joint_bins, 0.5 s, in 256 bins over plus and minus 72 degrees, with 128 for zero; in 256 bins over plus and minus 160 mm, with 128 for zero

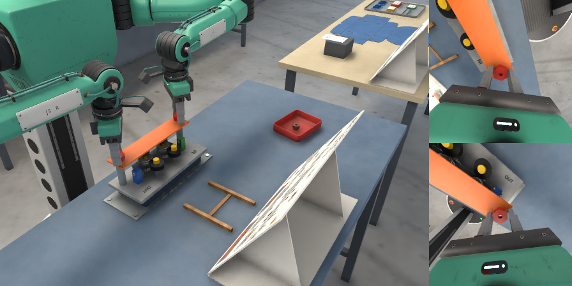R joints 87 44 -86 125 89 -93 -145, 456 -152 142, 1 0 -100, 72 -69 0, 36. L joints 93 34 -93 121 91 -88 145, 455 86 141, 1 0 -100, -84 54 -1, 33. Torso joints 638. Base. Camera 1102 -624 713, -48 66 -57, 81 59 -1

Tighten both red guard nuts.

130 128 127 128 130 128 170 45 130 128 127 128 129 128 87 45 125 128 128 128
